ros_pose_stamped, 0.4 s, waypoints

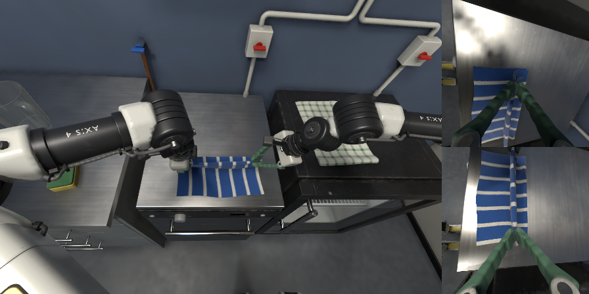R 588 78 906, 18 43 -88, 95 16 27, 2. L 581 324 904, 28 0 -96, 96 0 28, 2. Camera 258 252 1498, 54 -7 -84, -2 -100 7
right_pose: {position: {x: 0.5885, y: 0.0783, z: 0.9063}, orientation: {x: -0.603, y: -0.760, z: -0.233, w: 0.067}}
right_gripper: {position: 0.0018}
left_pose: {position: {x: 0.5811, y: 0.3235, z: 0.9038}, orientation: {x: 0.699, y: 0.701, z: 0.102, w: 0.099}}
left_gripper: {position: 0.0020}

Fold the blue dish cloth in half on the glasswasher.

right_pose: {position: {x: 0.5789, y: 0.0783, z: 0.8966}, orientation: {x: -0.593, y: -0.769, z: -0.231, w: 0.060}}
right_gripper: {position: 0.0000}
left_pose: {position: {x: 0.5723, y: 0.3233, z: 0.8943}, orientation: {x: 0.700, y: 0.701, z: 0.096, w: 0.094}}
left_gripper: {position: 0.0000}
